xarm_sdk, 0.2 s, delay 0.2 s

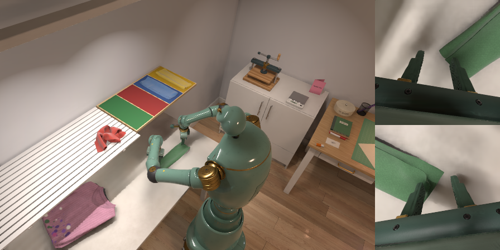R 501 -162 819, 2 -2 -100, 65 -76 2, 47. L 533 112 819, 2 1 -100, -88 -48 -2, 47. Base. Camera -210 963 2302, 37 -61 -70, -81 -58 8
right.set_servo_cartesian([501.2, -161.9, 819.5, 178.7, 0.0, 40.4])
right.set_gripper_position(362)
left.set_servo_cartesian([532.5, 112.0, 818.8, -178.9, 0.1, -61.5])
left.set_gripper_position(364)
base.move(0.0, 0.0, 0.0)

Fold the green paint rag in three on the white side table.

right.set_servo_cartesian([495.8, -164.5, 838.7, 178.7, -1.1, 29.2])
right.set_gripper_position(379)
left.set_servo_cartesian([523.6, 114.6, 836.3, -178.7, -0.7, -49.1])
left.set_gripper_position(386)
base.move(0.2, 0.0, 0.0)
